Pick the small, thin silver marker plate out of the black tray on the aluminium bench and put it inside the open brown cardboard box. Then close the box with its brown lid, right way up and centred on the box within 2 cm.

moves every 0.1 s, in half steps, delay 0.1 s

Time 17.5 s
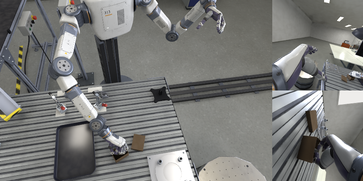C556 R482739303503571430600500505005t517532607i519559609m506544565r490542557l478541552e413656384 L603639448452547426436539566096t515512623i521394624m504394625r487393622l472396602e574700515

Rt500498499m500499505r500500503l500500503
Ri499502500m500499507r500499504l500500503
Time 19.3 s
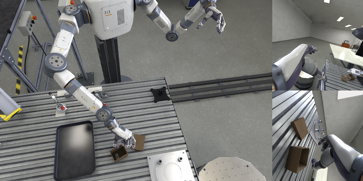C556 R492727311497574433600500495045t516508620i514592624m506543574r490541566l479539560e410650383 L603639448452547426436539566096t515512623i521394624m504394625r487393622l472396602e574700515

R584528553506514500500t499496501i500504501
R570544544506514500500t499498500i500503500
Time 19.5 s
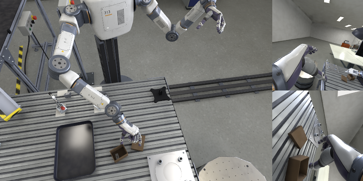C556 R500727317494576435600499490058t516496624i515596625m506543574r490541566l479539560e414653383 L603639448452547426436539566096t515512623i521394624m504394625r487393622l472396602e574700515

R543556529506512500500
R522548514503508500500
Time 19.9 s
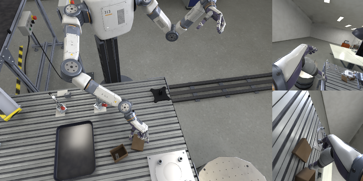C556 R510736324489578438598500482060t515494624i515595627m506543574r490541566l479539560e424661385 L603640448452547426436539566096t515512623i521394624m504394625r487393622l472396602e574699515

R500500500
hold
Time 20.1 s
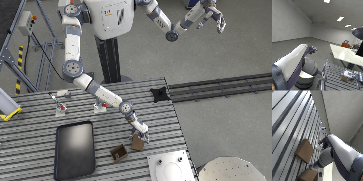C556 R511738324489578438598500482060t515494624i515595627m506543574r490541566l479539560e425663386 L603639448452547426436539566096t515512623i521394624m504394625r487393622l472396602e574699515

R500500500
R498510499
R491528498502500501500
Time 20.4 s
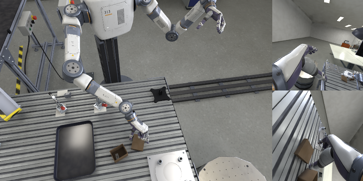C556 R511738324489578438598500482060t515494624i515595627m506543574r490541566l479539560e425663386 L603639448452547426436539566096t515512623i521394624m504394625r487393622l472396602e574699515

R490540499
R494540500
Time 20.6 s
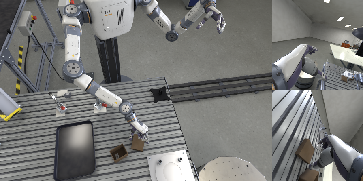C556 R510740324489578438598500482060t515494624i515595627m506543574r490541566l479539560e425664386 L603639448452547426436539566096t515512623i521394624m504394625r487393622l472396602e574699515

R499534502
R500528500
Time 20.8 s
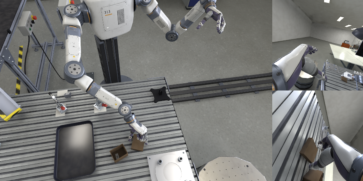C556 R509744324488578439598501482060t515494624i515595627m506543574r490541566l479539560e426666387 L603639448452547426436539566096t515512623i521394624m504394625r487393622l472396602e574699515

R498520499
R500508500
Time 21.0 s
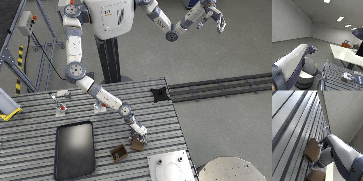C556 R509747324488578439598501482060t515494624i515595627m506543574r490541566l479539560e427668388 L603639448452547426436539566096t515512623i521394624m504394625r487393622l472396602e574699515

hold
hold
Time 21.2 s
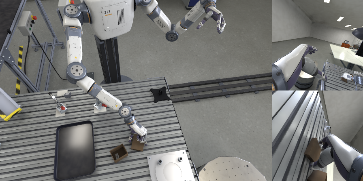C556 R509748324488578439598500482060t515494624i515595627m506543574r490541566l479539560e427669388 L603639448452547426436539566096t515512623i521394624m504394625r487393622l472396602e574699515

hold
Rt500506500i500502498
hold
Rt500506500
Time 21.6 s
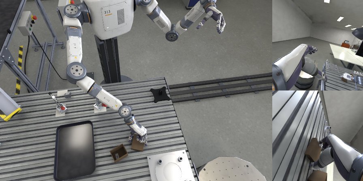C556 R509748324489578439598500482058t515496624i515594627m506543574r490541566l479539560e427669388 L603639448452547426436539566096t515512623i521394624m504394625r487393622l472396602e574699515

Rt500505499i500504498
Rt500506496i500504498
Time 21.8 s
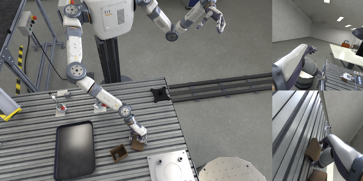C556 R509748324489578439598500482052t516501624i515593627m506543574r490541566l479539560e427669388 L603639448452547426436539566096t515512623i521394624m504394625r487393622l472396602e574699515

Rt500506493i500504498
Ri500509498
